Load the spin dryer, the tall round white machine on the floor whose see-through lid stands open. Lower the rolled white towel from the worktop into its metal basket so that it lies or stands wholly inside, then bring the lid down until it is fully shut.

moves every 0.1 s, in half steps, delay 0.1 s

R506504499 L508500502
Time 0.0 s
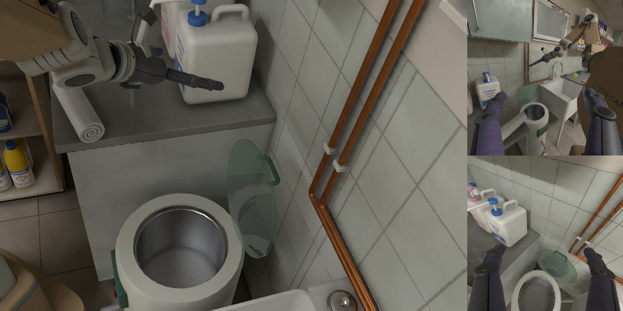C549 R495628408561550561574489434126t500426646i500574647e448549330 L351611449590509458459487410126t500575646i500426647e243632471

R503500501501500502500 L503498505
R504504500503502505500
R513512499507506512500e496496500
R520518498513512522500e508512486
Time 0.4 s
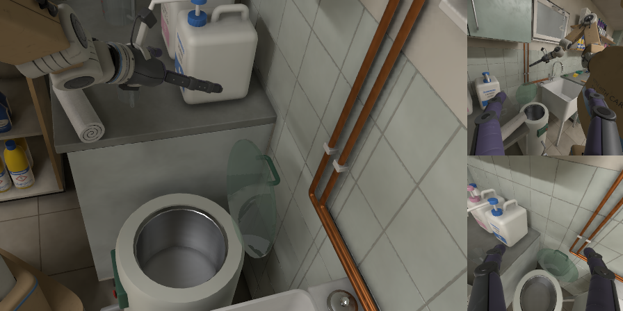C549 R494628408561551561574493433126t500426646i500574647e448549329 L351611449590508458459487410126t500575646i500426647e242632471

R520526498518516534500e517526474 L508500502
R520536498523520542500e526540466
R519548500525524550500e534554463
R513556506527526561500e539568465
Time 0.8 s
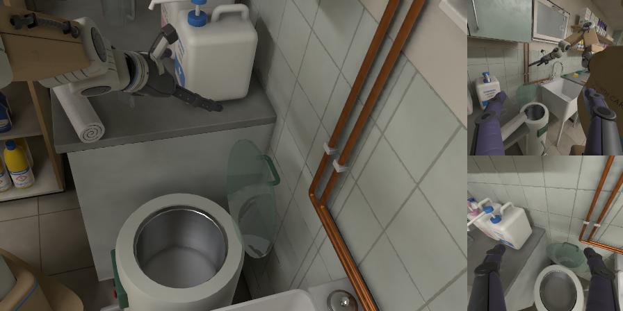C549 R497634408555556562563520425126t500426646i500574647e454558323 L351611449590508458459487410126t500575646i500426647e242632471

R502562515528528570500e541580471
R488570523526530575500e544592480
R476574533524530583500e546606491
R458572544520528588500e545612508
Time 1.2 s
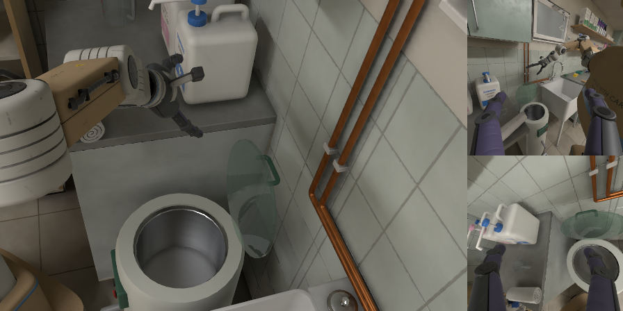C549 R496648412536567565526560424126t500426646i500574647e465577316 L351611449590508458459487410126t500575646i500426647e242632471

R440570555516526593500e541616522
R423560562510524594500e535616539
R408548564502518592500e529614552
R399534565497512588500e522600564
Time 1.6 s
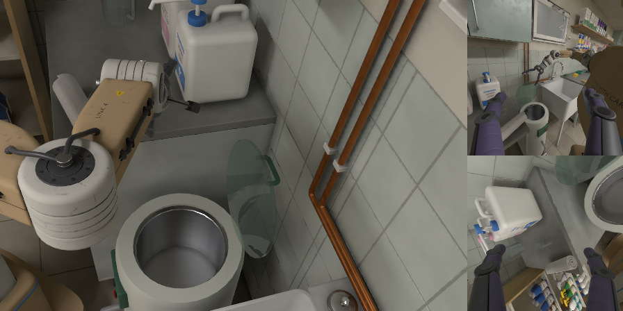C549 R480661424501572569468566432126t500426646i500574647e473602320 L351611449590508458459487410126t500575646i500426647e242632471

R394518561491508582500e515588575
R396506553487502575500
R403498544485498565500
R414494535485496556500
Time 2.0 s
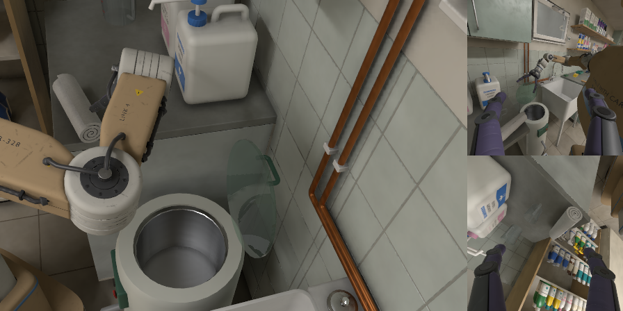C549 R457664436464566566435533431126t500426646i500574647e477621334 L351611450590508458459487410126t500575646i500426647e242632471

R428490527485496544500
R446490519487496533500
R468494512492496521500
R485498507e496516524
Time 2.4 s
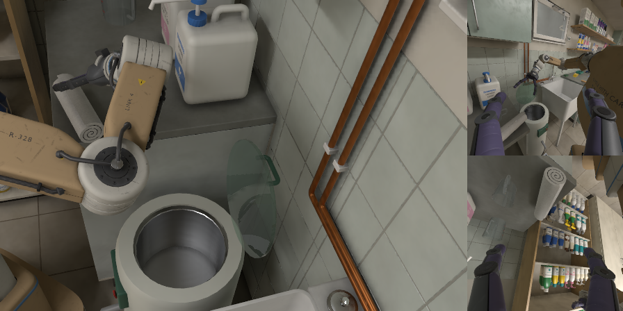C549 R442661441444558559431506428126t500426646i500574647e477628345 L351611450590508458459487410126t500575646i500426647e242632471

hold
hold
hold
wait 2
R509504504
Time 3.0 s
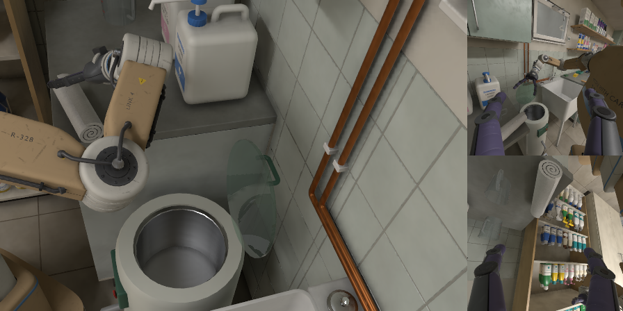C549 R440661441442557558431504427126t500426646i500574647e476630347 L351611449590508458459487410126t500575646i500426647e242632471

hold
hold
hold
R505504501
R505510501e500510507 L508506502e475502482
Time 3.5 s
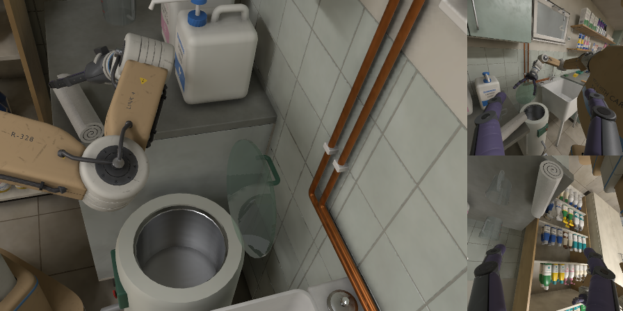C549 R441661441442557558431504427126t500426646i500574647e476630348 L351611449590508458459487410126t500575646i500426647e242632471

R505522501e500520507 L508518502e475516482
R504536502e501534506 L508532502e475530482
R504548502e501544506 L507546503e474542480
R504558502e499550505 L507554503e475548478
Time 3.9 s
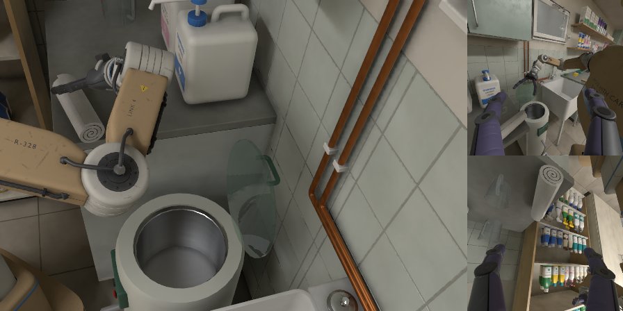C549 R441666441442557558431504427126t500426646i500574647e476633348 L351616449590508458459487410126t500575646i500426647e242636471

R504556500e499548505 L508552502e475544478
R504550500e500544504 L508546502e474538480
R505546501e501544506 L508544502e476538484
R504548502e500546507 L508546502e476540484
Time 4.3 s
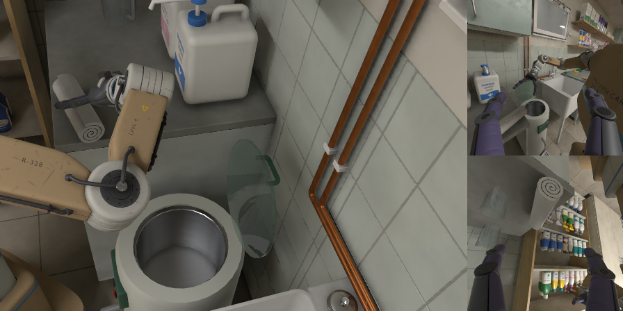C549 R441677441442557558431504427126t500426646i500574647e476643347 L351627450590508458459487410126t500575646i500426647e242647470

R504548502e500546507 L508544502e476540484
R504544502e501544506 L507540503e476538484
R505546501e501546506 L507544500e476542484
R504548500e501546506 L507546500e479542485
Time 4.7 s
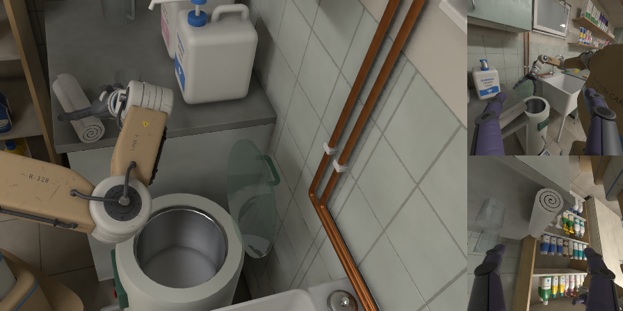C549 R441686442442557558431504427126t500426646i500574647e476652347 L351636450590508458459487410126t500575646i500426647e242656470

R504548500e500546504 L508546502e478542483
R504542502e501542506 L507538503e479538485
R504532502e502540508 L507528503e482534490
R503518501 L507514500e482520490
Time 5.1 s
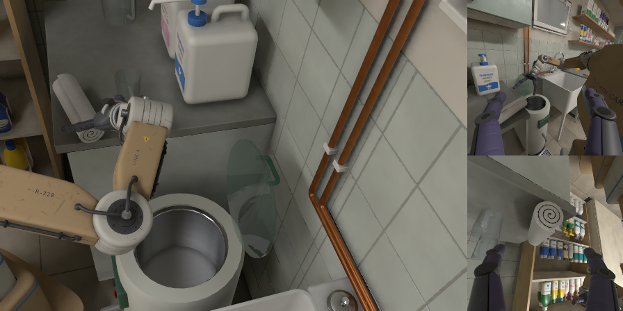C549 R441695442442557558431504427126t500426646i500574647e477661347 L351645450590508458459487410126t500575646i500426647e243666471

Le480506486
hold
hold
hold
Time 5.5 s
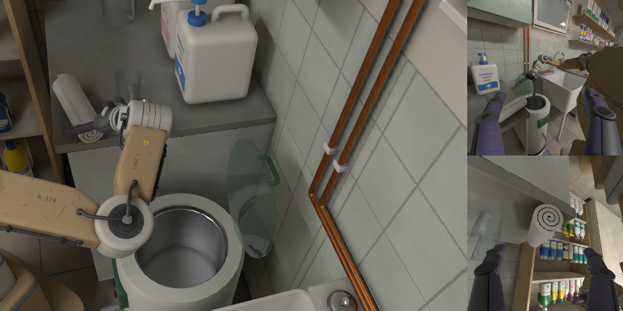C549 R441696441442557558431504427126t500426646i500574647e477664347 L351646449590508458459487410126t500575646i500426647e243669471

R493520516t500508500i500492500
R481538527t500512500i500488500
R475550536498498501500t500511500i500489500
R474552542t500505501i500491502
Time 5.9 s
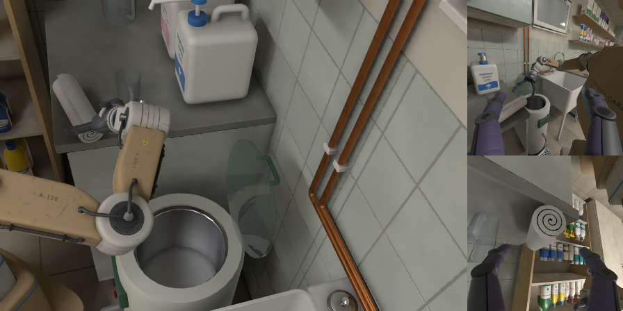C549 R438700445442557558432504427112t500435646i500564647e476666350 L351646449590508458459487410126t500575646i500426647e243669471

R475550540t500499500i500498500
R478544537t500499499i500500499
R484534531t500501499
R489526525t500510501i500486501
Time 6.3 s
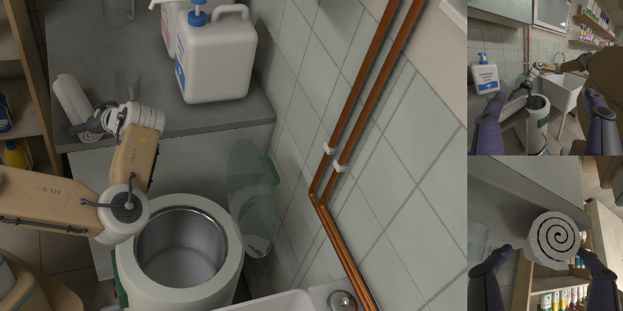C549 R432710453441557557432503426106t500437646i500560647e473673358 L351646449590508458459487410126t500575646i500426647e243669471

R497516514t500501500i500501500
hold
hold
hold
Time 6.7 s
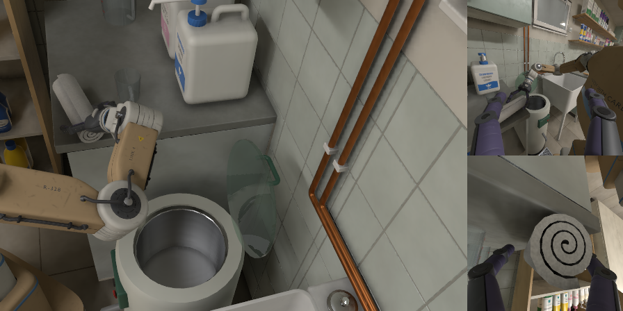C549 R431712455441558557432503427103t500439646i500559647e472675361 L351646449590508458459487410126t500575646i500426647e243669471

Rt500504500i500497500
hold
Rt500504500i500496500
Rt500503500i500496500
hold
Rt500502500i500496500
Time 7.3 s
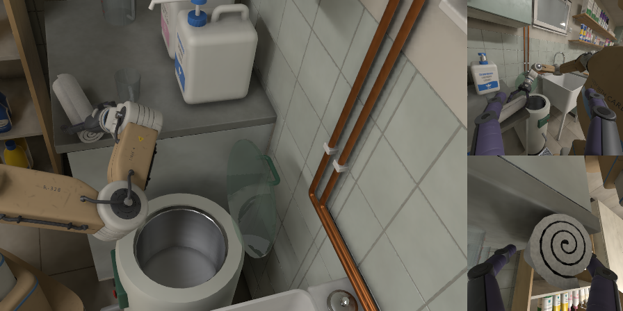C549 R431712455441558557432504427095t500444646i500555647e472675361 L351646449590508458459487410126t500575646i500426647e243669471

Rt500502500i500496500
Rt500503500i500496500
Rt500503500i500496500
Rt500503500i500496500
Rt500503500i500496500
Rt500503500i500496500
Rt500503500i500496500
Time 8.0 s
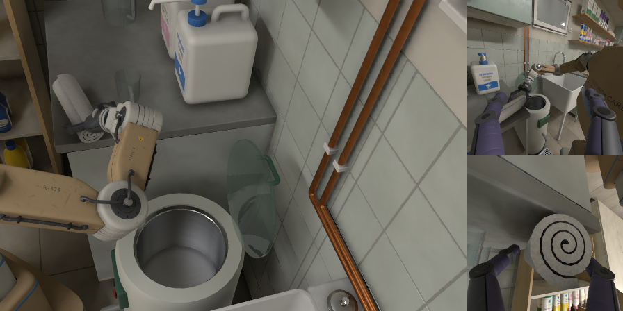C549 R431712455441558557432504427082t500450646i500548647e472675361 L351646449590508458459487410126t500575646i500426647e243669471

Rt500503500i500496500
Rt500498500i500496500
Ri500495500
Rt500497500
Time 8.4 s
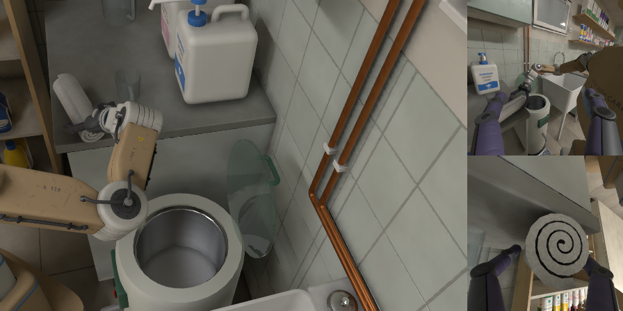C549 R431712455441558557432504427077t500451646i500544647e472675361 L351646449590508458459487410126t500575646i500426647e243669471

Ri500495500
Ri500495500
Ri500495500
Ri500495500
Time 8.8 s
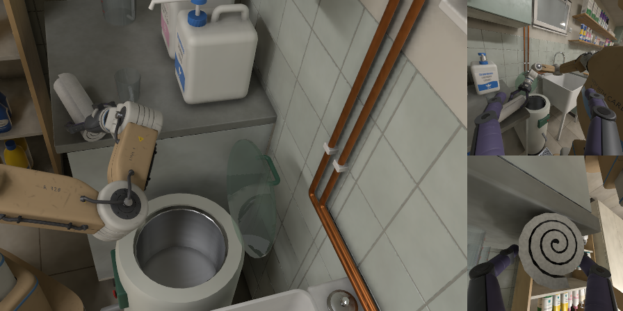C549 R431712455441558557432504427074t500449646i500539647e472675361 L351646449590508458459487410126t500575646i500426647e243669471

Ri500495500
Ri500495500
Rt500514500i500485497
Rt500526497i500470491
Rt500535494i500459484
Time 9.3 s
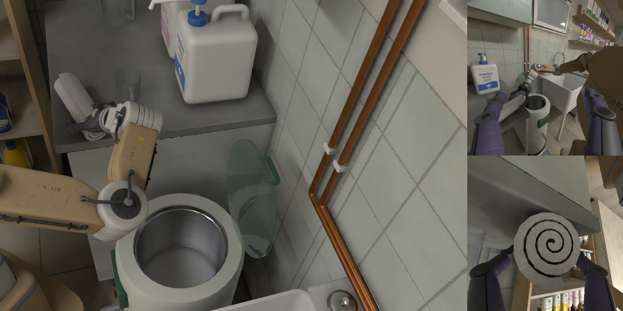C549 R431712455441558557432504427067t500451646i500534647e472675361 L351646449590508458459487410126t500575646i500426647e243669471

Rt500532494
Rt500532493i500458482
Ri500460483
hold
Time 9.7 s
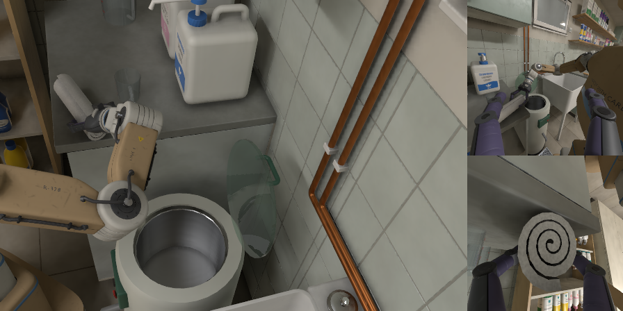C549 R431712455441558557432503427052t500459645i500527645e472675361 L351646449590508458459487410126t500575646i500426647e243669471

Ri500465486
R503500501
R503486501t500525494i500470487
R504470502t500530492i500466485
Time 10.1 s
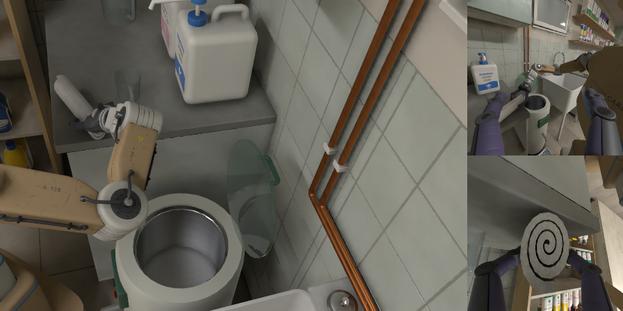C549 R431712455441558557432503427041t500464645i500521644e472675361 L351646449590508458459487410126t500575646i500426647e243669471

R508452498
R515436493t500528492i500465484
R522422489
R525414487
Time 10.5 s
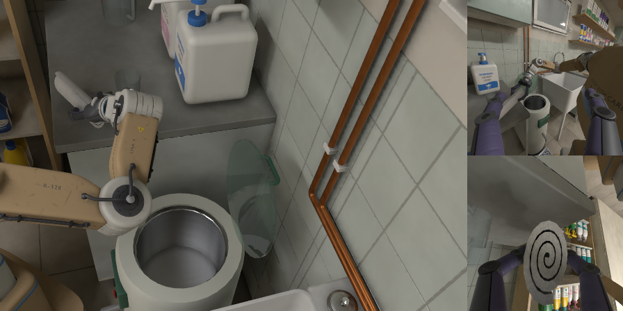C549 R432700454442558557432504427034t500468645i500519644e474671361 L351646449590508458459487410126t500575646i500426647e243669471

R525424487
R522440489e513458502
R516464495e510466501
hold
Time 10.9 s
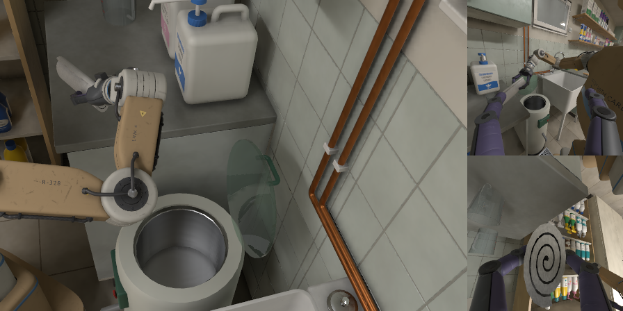C549 R437685451442558557432504427033t500469645i500518644e477662360 L351646449590508458459487410126t500575646i500426647e243669471

hold
hold
R515498491501496495500
R531494477502492485500e508472493
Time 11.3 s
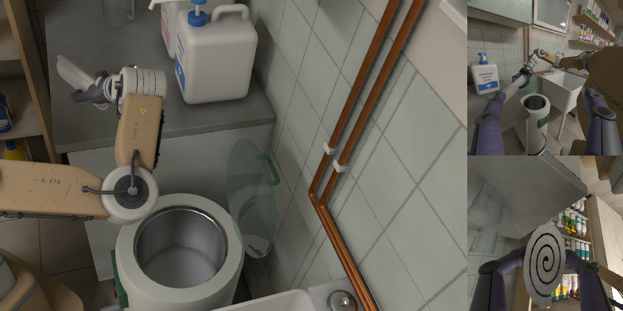C549 R437684451442558557432504427033t500469645i500518644e478660359 L351646449590508458459487410126t500575646i500426647e243669471

R548488464502488473500e512448481
R560484452503486466500e514436477
R571482443503484458500e511432468
R576480440503482454500e504430465
